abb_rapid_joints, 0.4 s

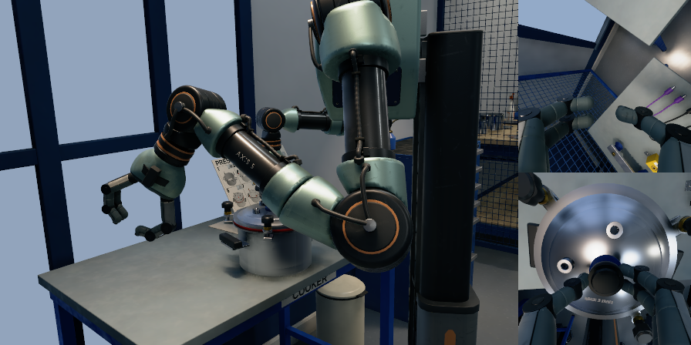R joints -23 46 130 42 -96 151, 302 -340 203, 0 0 -100, -56 -83 0, 36, tips 0 -27 145, 12 26 146, -12 27 146. L joints -12 28 141 19 -90 21, 438 280 319, 58 0 -81, -81 0 -58, 25, tips 0 22 130, 12 -20 131, -12 -20 130. Torso joints 943. Base. Camera 68 954 556, 20 -96 -20, -98 -20 -4
T_ROB_R: MoveAbsJ [-22.9,45.9,129.8,41.7,-96.3,151.4], vmax, fine, tool0;
T_ROB_R: g_MoveTo 36.2;
T_ROB_R: Set_thumb [0.0,-26.7,145.0];
T_ROB_R: Set_index [11.5,26.1,146.3];
T_ROB_R: Set_middle [-11.5,26.9,146.2];
T_ROB_L: MoveAbsJ [-11.5,27.9,140.9,18.7,-90.2,21.2], vmax, fine, tool0;
T_ROB_L: g_MoveTo 24.8;
T_ROB_L: Set_thumb [0.0,21.7,129.9];
T_ROB_L: Set_index [11.5,-20.4,130.5];
T_ROB_L: Set_middle [-11.5,-20.0,130.1];
Set_torso [943.4];
Set_base [0.0,0.0,0.0];

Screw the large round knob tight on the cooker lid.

T_ROB_R: MoveAbsJ [-23.2,46.3,129.8,41.8,-95.6,162.3], vmax, fine, tool0;
T_ROB_R: g_MoveTo 14.4;
T_ROB_R: Set_thumb [0.0,-3.8,137.0];
T_ROB_R: Set_index [11.5,8.1,141.2];
T_ROB_R: Set_middle [-11.5,7.9,140.2];
T_ROB_L: MoveAbsJ [-11.5,27.8,140.9,18.7,-90.3,21.1], vmax, fine, tool0;
T_ROB_L: Set_thumb [0.0,22.4,129.9];
T_ROB_L: Set_index [11.5,-20.5,130.4];
T_ROB_L: Set_middle [-11.5,-20.1,130.0];
Set_base [0.0,0.1,0.0];
